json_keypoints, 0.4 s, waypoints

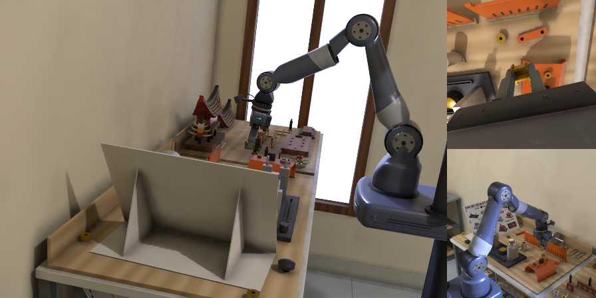R 549 -37 147, 17 2 -98, 15 -99 0, 28. Base. Camera 321 1685 634, 18 -94 -28, -97 -21 9
{"arm": {"points": [528.5, -39.7, 265.7, 545.4, -13.4, 147.4, 552.7, -60.5, 147.6]}, "base": [0.0, 0.0, 0.000]}

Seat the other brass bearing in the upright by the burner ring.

{"arm": {"points": [442.4, 87.9, 329.3, 462.5, 106.9, 211.2, 464.3, 70.3, 211.3]}, "base": [0.0, 0.2, 0.000]}
